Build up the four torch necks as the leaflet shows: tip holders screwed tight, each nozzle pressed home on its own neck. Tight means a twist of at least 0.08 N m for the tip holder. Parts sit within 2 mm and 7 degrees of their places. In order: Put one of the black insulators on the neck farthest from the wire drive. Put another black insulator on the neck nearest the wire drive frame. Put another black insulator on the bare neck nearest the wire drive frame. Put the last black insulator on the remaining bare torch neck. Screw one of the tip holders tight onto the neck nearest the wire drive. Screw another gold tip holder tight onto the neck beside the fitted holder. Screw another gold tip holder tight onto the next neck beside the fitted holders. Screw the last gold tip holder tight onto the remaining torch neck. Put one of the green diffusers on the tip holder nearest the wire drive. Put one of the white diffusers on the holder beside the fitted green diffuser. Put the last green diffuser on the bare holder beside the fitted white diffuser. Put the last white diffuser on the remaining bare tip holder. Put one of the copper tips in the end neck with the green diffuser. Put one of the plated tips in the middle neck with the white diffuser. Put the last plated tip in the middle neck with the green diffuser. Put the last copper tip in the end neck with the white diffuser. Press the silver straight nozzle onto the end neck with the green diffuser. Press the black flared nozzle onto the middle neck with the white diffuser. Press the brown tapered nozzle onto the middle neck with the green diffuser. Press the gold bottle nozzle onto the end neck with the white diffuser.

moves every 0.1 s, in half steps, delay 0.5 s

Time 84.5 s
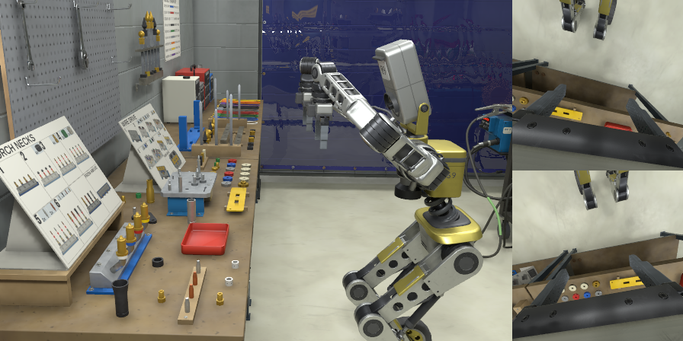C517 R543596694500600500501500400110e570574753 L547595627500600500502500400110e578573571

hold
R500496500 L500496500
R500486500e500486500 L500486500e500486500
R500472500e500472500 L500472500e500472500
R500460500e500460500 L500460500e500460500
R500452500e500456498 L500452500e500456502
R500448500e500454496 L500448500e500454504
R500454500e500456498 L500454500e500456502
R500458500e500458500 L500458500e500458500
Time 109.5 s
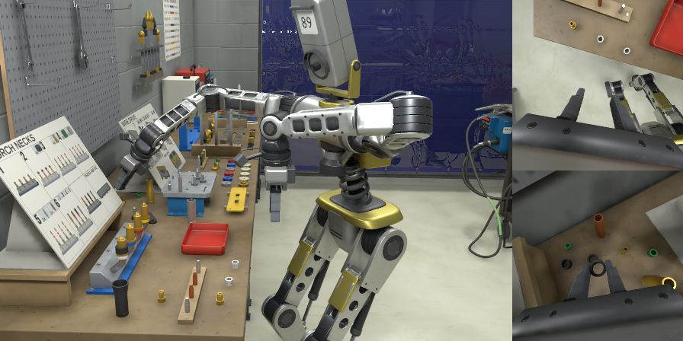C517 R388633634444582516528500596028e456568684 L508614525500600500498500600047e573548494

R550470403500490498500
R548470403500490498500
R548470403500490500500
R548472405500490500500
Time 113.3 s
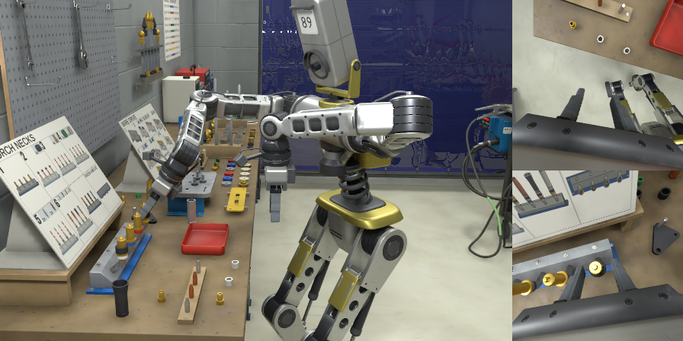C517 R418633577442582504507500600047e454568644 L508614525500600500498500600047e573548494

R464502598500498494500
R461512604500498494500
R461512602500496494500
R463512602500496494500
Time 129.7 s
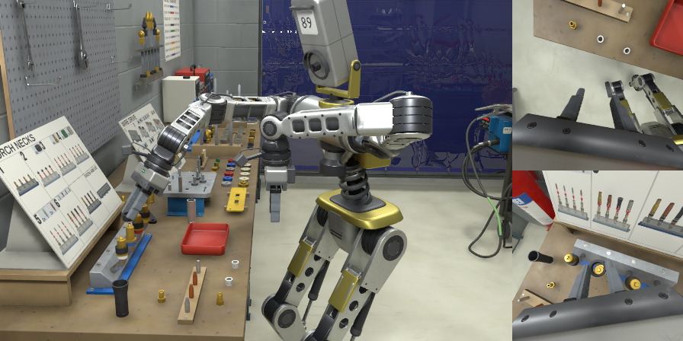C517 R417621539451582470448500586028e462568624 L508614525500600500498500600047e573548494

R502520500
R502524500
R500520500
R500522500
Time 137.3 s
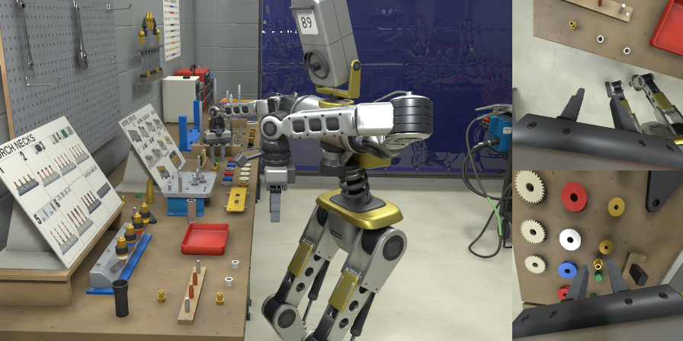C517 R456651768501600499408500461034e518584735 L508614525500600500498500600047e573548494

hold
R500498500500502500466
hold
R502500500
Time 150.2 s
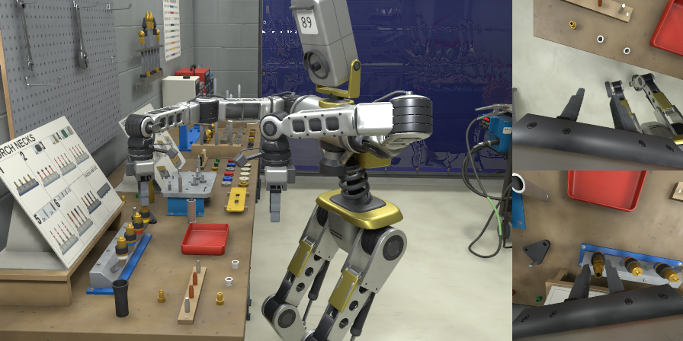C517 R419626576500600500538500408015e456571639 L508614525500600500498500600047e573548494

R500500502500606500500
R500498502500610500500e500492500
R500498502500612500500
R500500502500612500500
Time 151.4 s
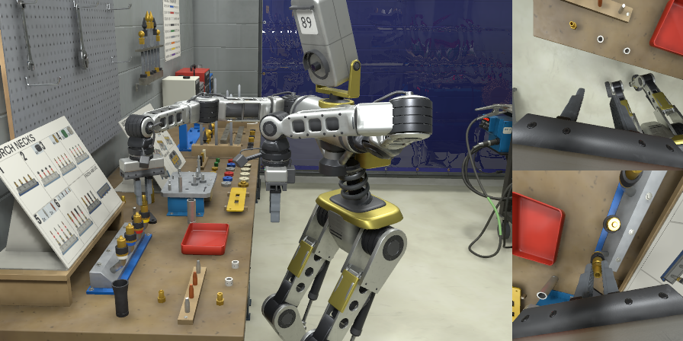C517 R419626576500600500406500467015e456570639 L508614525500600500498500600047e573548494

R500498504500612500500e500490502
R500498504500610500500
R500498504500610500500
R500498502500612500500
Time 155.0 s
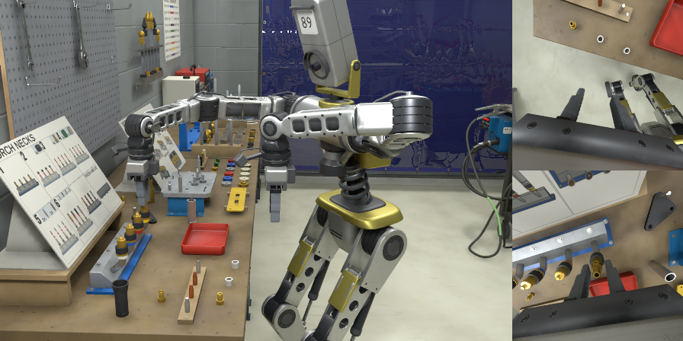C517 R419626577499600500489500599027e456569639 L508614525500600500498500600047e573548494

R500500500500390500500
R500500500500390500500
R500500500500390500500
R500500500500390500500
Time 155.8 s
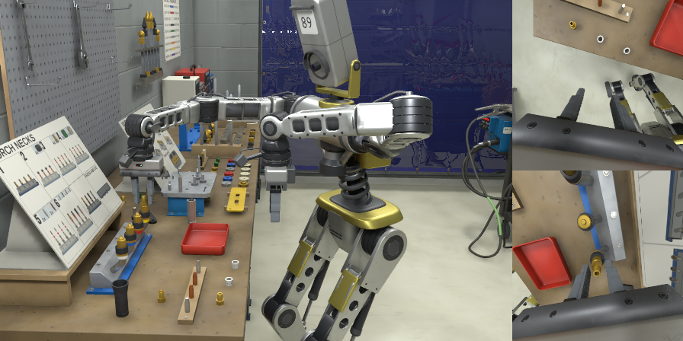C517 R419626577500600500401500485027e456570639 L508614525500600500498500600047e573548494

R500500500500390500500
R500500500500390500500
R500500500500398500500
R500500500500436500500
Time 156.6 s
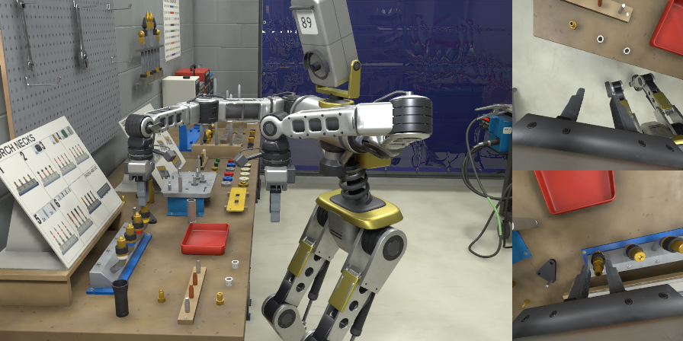C517 R419626577500600500518500402027e456571639 L508614525500600500498500600047e573548494

hold
hold
R498500502502508500500
R498500502502546500500e502494498
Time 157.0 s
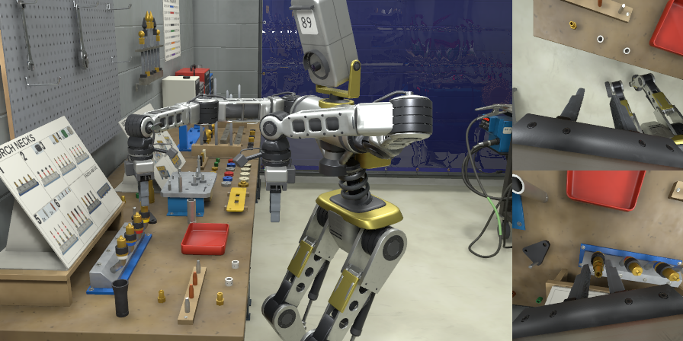C517 R419626577500600500537500407025e456571639 L508614525500600500498500600047e573548494

R498500502500586500500
R500500502500606500500
R500500504502610500500
R500500502502612500500
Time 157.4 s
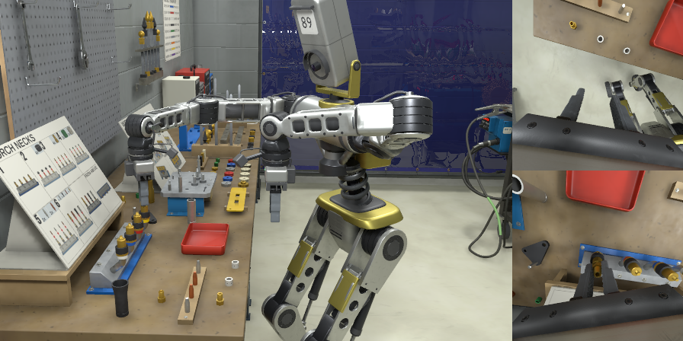C517 R419626576501600500535500407015e456571639 L508614525500600500498500600047e573548494

R500502502500612500500
R500502502500612500500
R500500504502612500500
R500500504500612500500
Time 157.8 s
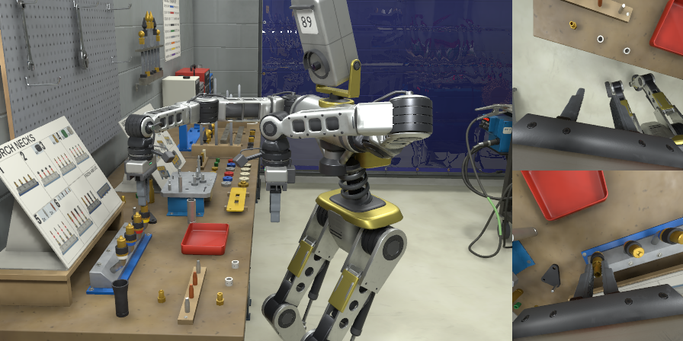C517 R419626576501600500477500403015e456571639 L508614525500600500498500600047e573548494

R500500504500610500500e500490502
R500502502502610498500
R500502502502612498500
R500502504500612500500
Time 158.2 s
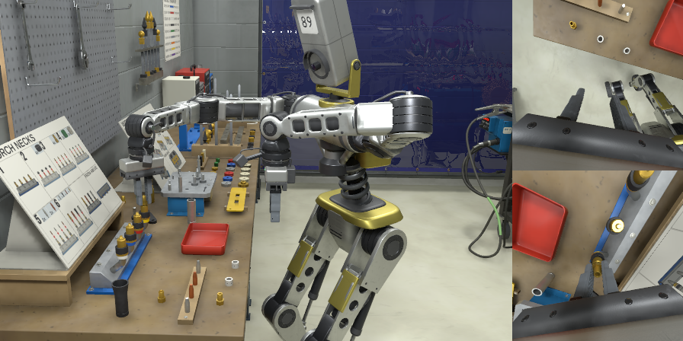C517 R419626576500600499409500459015e456570639 L508614525500600500498500600047e573548494

R500502504500610500500
R500502504502610500500
R500502504502610500500
R500502502500610500500
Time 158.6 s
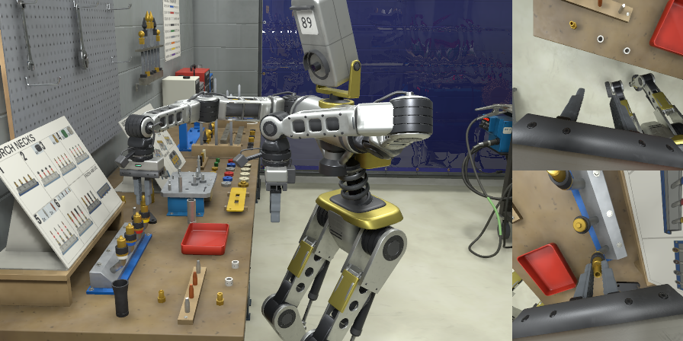C517 R419626576500600499407500537015e456569638 L508614525500600500498500600047e573548494

R500502502500610498500
R500502502500610498500
R500502502500610500500
R500502502500610500500
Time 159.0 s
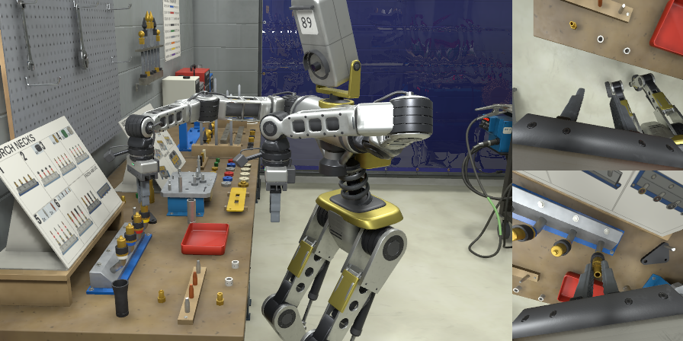C517 R419626576499600499463500593015e456569639 L508614525500600500498500600047e573548494

R500502502500610498500
R500502502500610500500
R500502502500610500500
R500502502500610498500
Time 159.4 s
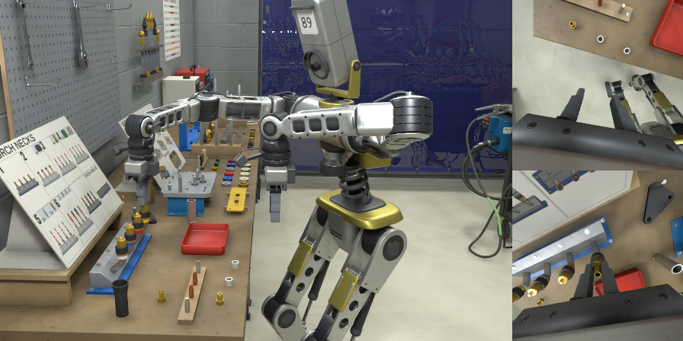C517 R419626576499600500541501591015e456568639 L508614525500600500498500600047e573548494

R500502502500602500500
R500502502500566500500
hold
hold
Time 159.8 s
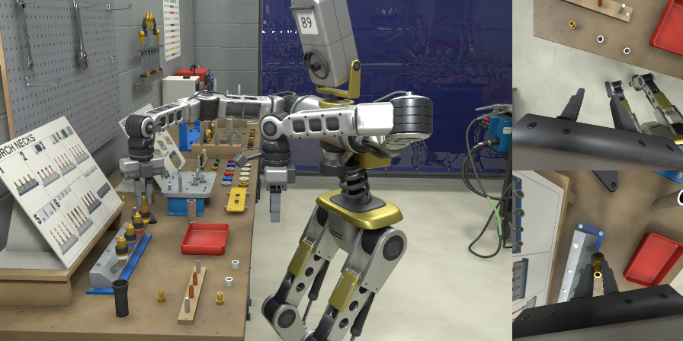C517 R419626577499600500594501533015e456568639 L508614525500600500498500600047e573548494

hold
R500502502502500500514
R500502502502500500512
R500500500
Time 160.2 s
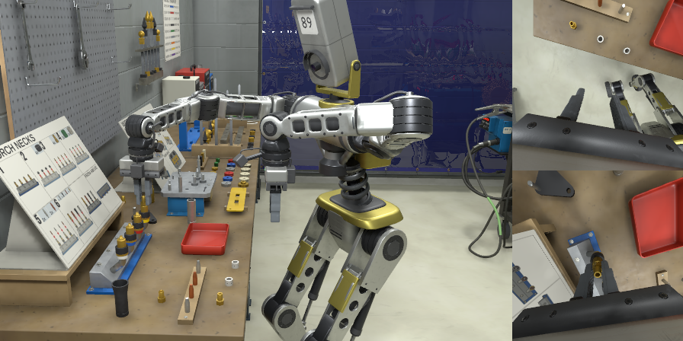C517 R419626576500600500599500484015e456567639 L508614525500600500498500600047e573548494

hold
R500498498498476498500
R500500498500432498500
R500502500500402500500
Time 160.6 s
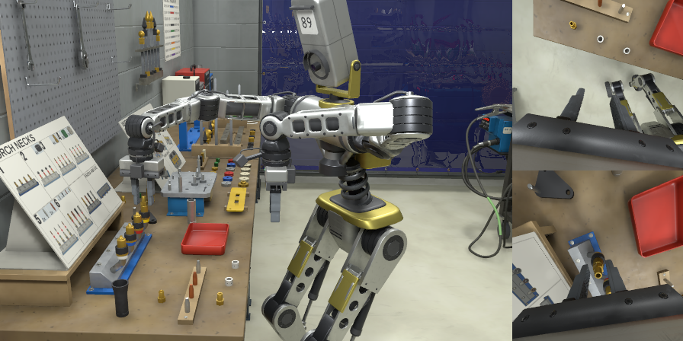C517 R419627577499600501599501484028e456567639 L508614525500600500498500600047e573548494

R500500500500392500500
R500500500500390500500
R500500500500390500500
R500500500500390500500
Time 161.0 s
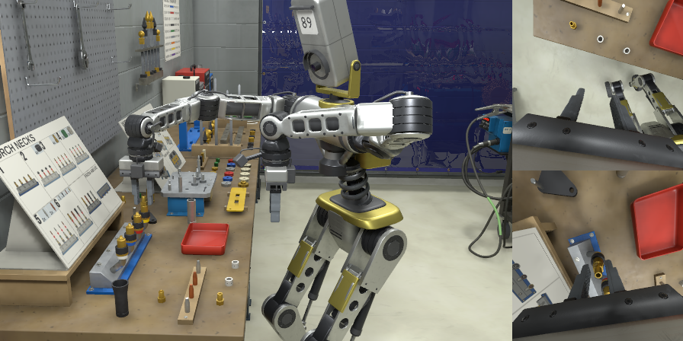C517 R419626577500600501600500506027e456568638 L508614525500600500498500600047e573548494

R500500500500390500500
R500500500498390500500
R500500500498390500500
R500500500500392500500
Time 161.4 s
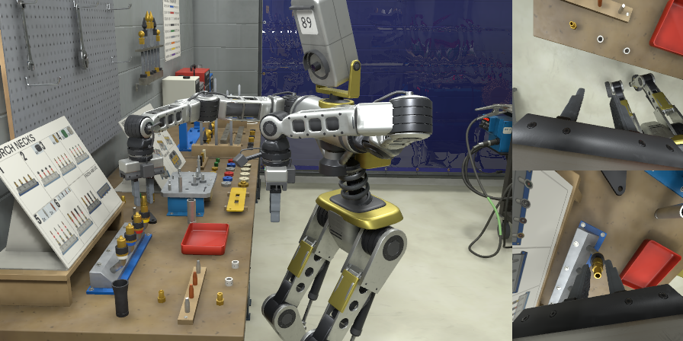C517 R419627577500600501565500576027e456569638 L508614525500600500498500600047e573548494

R500500500500392500500
R500500500500390500500
R500500500500390500500
R500500500500390500500
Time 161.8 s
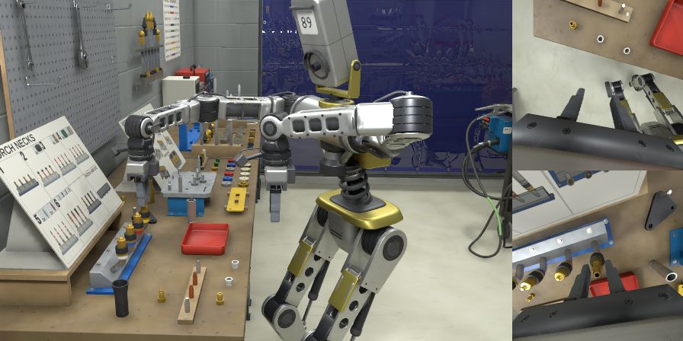C517 R419627577500600500490500599027e456569639 L508614525500600500498500600047e573548494

R500500500500390500500
R500500500500390500500e502494504
R500500500498390500500
R500500500498390500500
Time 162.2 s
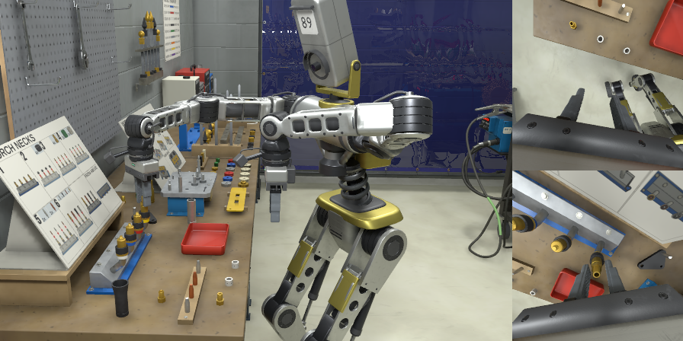C517 R419626577500600500421500562027e456570639 L508614525500600500498500600047e573548494

R500502500500392500500
R500500500500392500500
R500500500500390500500
R500500500500390500500
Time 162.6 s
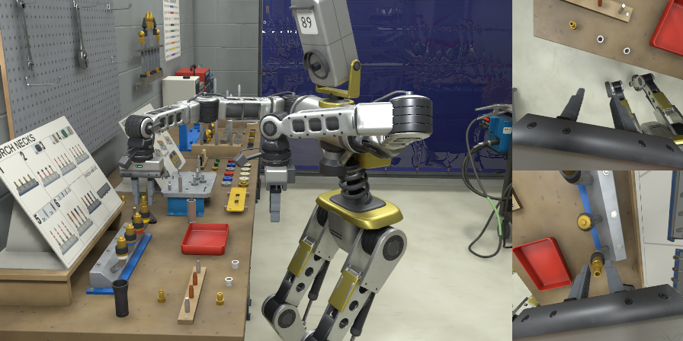C517 R419626576500600500400500496027e456570639 L508614525500600500498500600047e573548494

R500500500500390500500
R500500500500390500500
R500500500500390500500
R498500500500414500500
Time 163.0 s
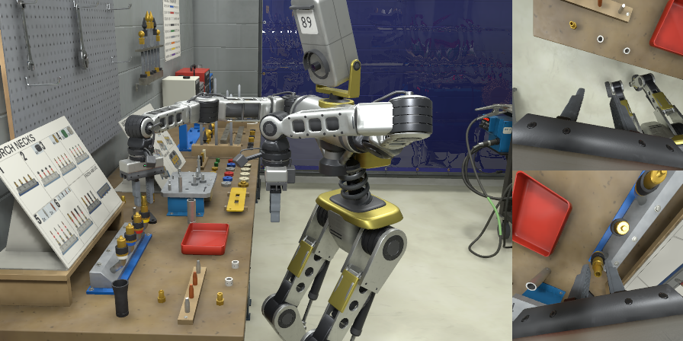C517 R419627576501600500441500419027e456570639 L508614525500600500498500600047e573548494

R498500500500458500500
R500500500
hold
R500500500500500500473
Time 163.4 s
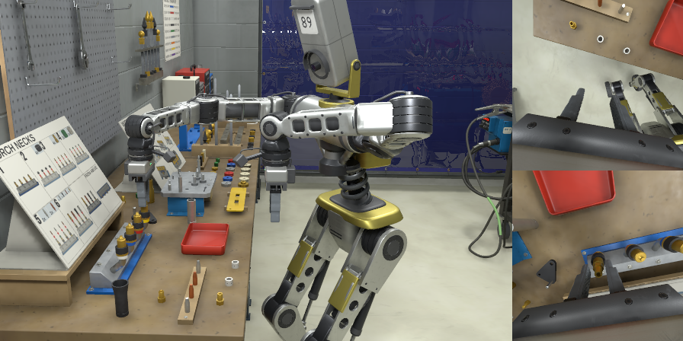C517 R419627577501600500518500402027e456571639 L508614525500600500498500600047e573548494

hold
hold
hold
R500500502500524500500
R500500502502568500500
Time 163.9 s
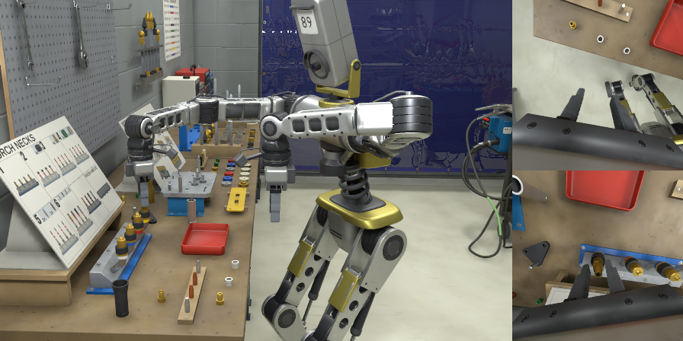C517 R419627577501600500536500407027e456571639 L508614525500600500498500600047e573548494

R500500502502600500500
R500500502500610500500
R500500502500610500500
R500500502502610500500
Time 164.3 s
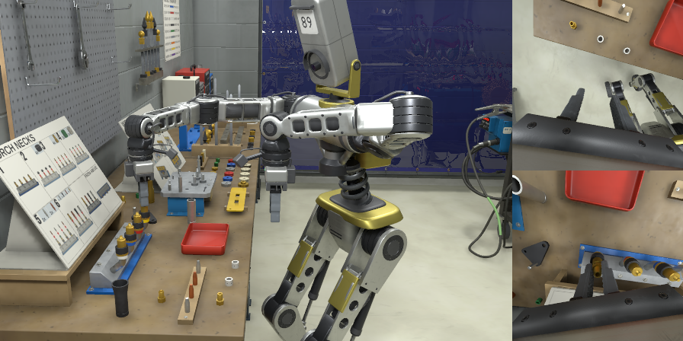C517 R419627576501600500535500406015e456571639 L508614525500600500498500600047e573548494

R500500502502610500500
R500500502500610500500
R500500502500610500500
R500500502500610500500
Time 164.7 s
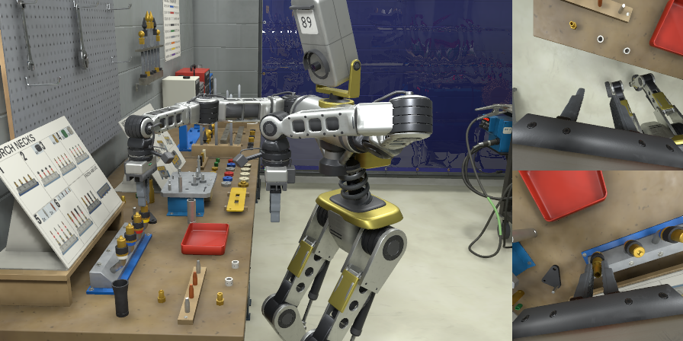C517 R419627576501600499466500406015e456571639 L508614525500600500498500600047e573548494

R500500502500610500500e500490500
R498500502500610500500
R500500502500612500500
R500500502500612500500
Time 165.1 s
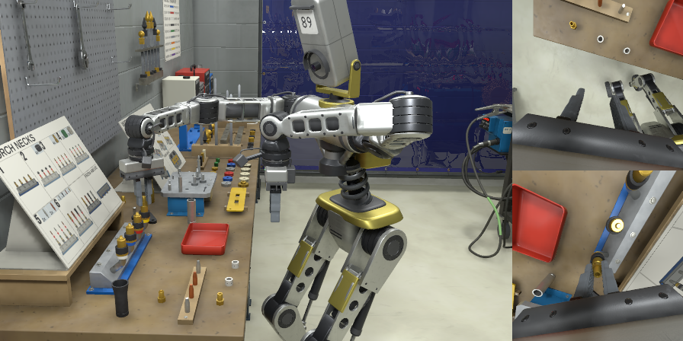C517 R419627576500600499408500460015e456571639 L508614525500600500498500600047e573548494

R500500502500610500500
R500500502500610500500
R500500502500610498500
R500500502500610498500
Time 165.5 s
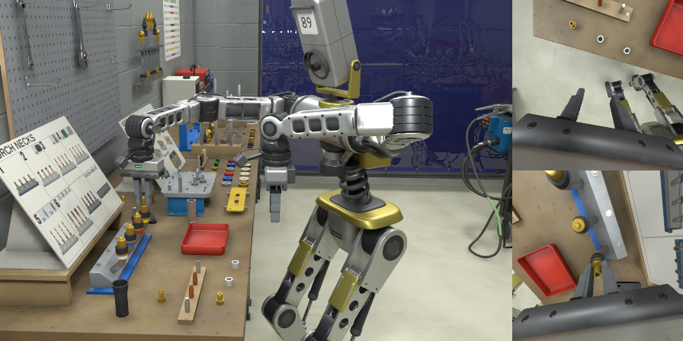C517 R419627576500600499408500538015e456569639 L508614525500600500498500600047e573548494

R500500502500610500500
R498500502500610500500
R498500502500610500500
R500500502500610500500
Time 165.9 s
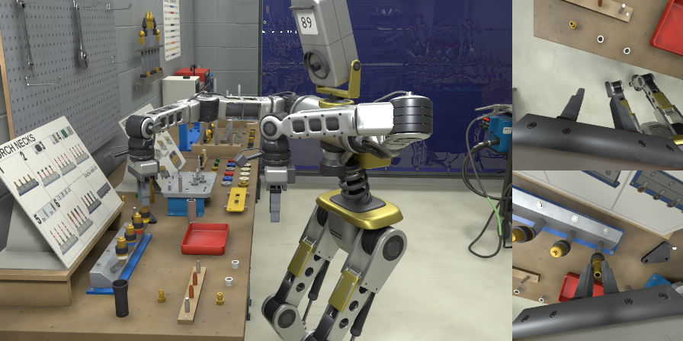C517 R419627576499600499464500593015e456569639 L508614525500600500498500600047e573548494

R500500502500610500500
R500500502500610500500
R500500502500588500500
R500500502500544498500
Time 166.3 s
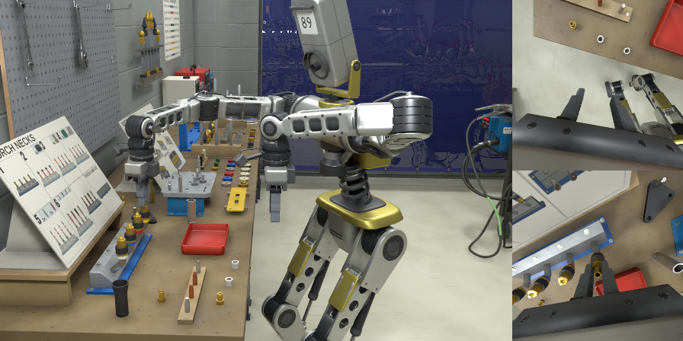C517 R419627576499600500533500594015e456569639 L508614525500600500498500600047e573548494

R500500500500514498500
R500500500500504500500
hold
hold
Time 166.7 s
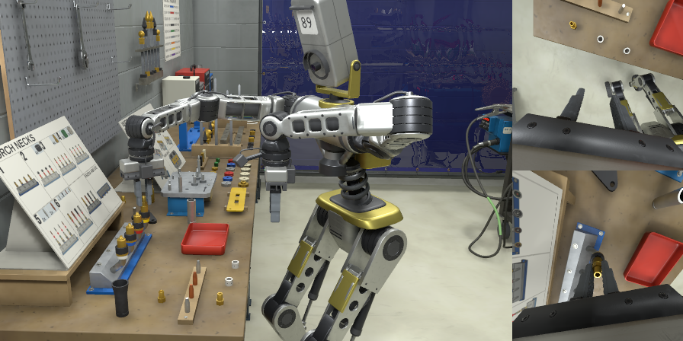C517 R419627577499600500594501534016e456568639 L508614525500600500498500600047e573548494

R500500500500502500517
hold
hold
hold
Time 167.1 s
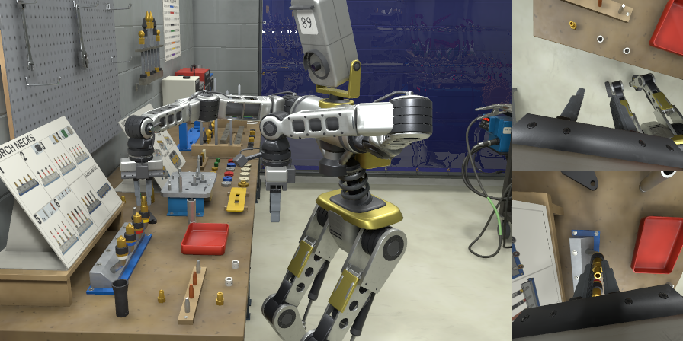C517 R419627577500600500597500524016e456568639 L508614525500600500498500600047e573548494

R500490500
R500470500
R503450514500496500500
R510440539500490500500
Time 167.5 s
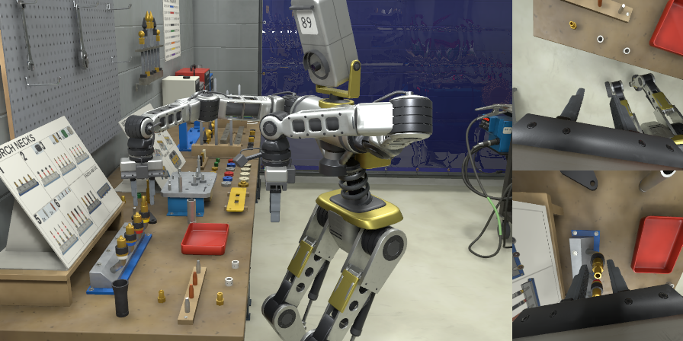C517 R419627577500600500597500523033e456568639 L508614525500600500498500600047e573548494

R514448569500484500500
R518468591500482500500e489472606
R523486604500482500500
R525492608500482498500
R525492610502482498500
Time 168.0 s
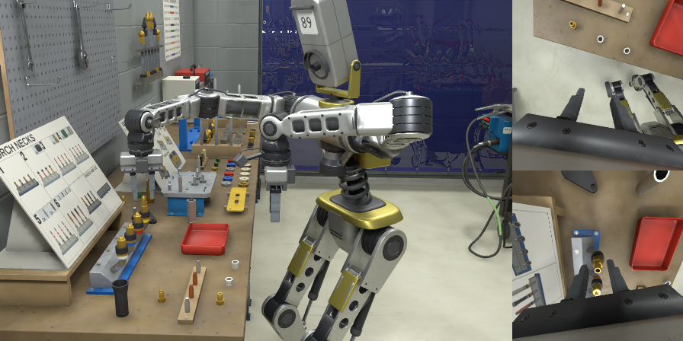C517 R420620579500600500597500525033e455563643 L508614525500600500498500600047e573548494

R525492608502482498500
R525492606500482500500
R525490606500482500500
R525490604502484498500
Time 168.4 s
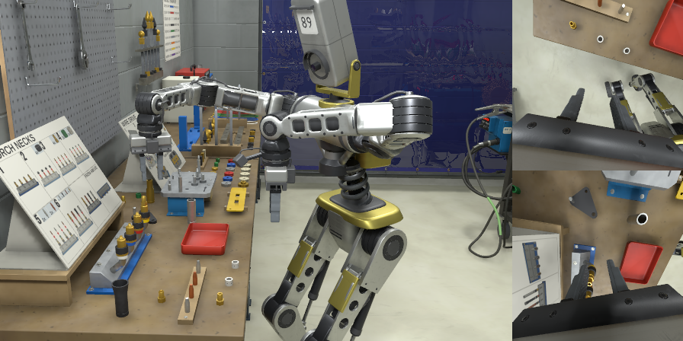C517 R423613595499600500593501536033e454559661 L508614525500600501498499600047e573548494

R524490598502484498500
R519494581500486498500
R512496557500490500500
R508498533
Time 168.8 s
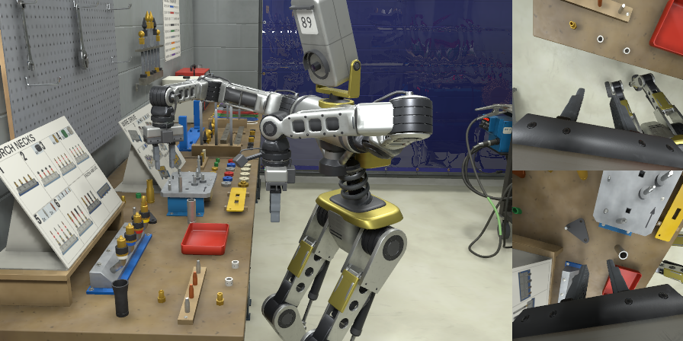C517 R428612618499600500588501548033e457560684 L508614525500600501498499600047e573548494

hold
hold
hold
B500500503
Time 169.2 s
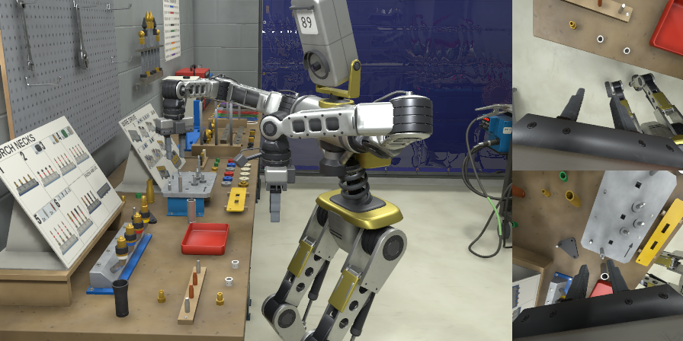C517 R433610640499600500581501558033e467563705 L508614525500600500498500600047e573548494

B500500511
B500500522
R500500498 B500500533
B500500544
